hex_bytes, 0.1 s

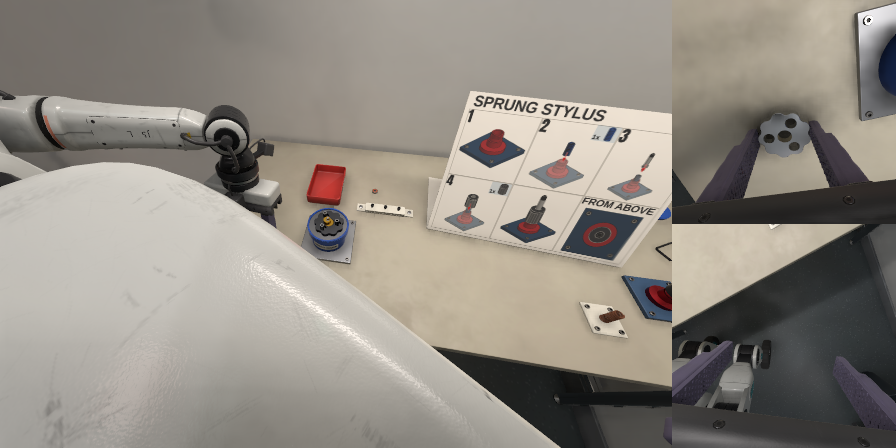R 389 308 -76, 0 100 0, 71 0 -70, 128. L -180 466 286, -5 98 -19, 97 0 -24, 64. Base. Head 40 54. Camera 487, 0 81 59, 100 0 0

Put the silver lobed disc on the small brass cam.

8008008008008008000007D97FF75880080080093F800800800800800
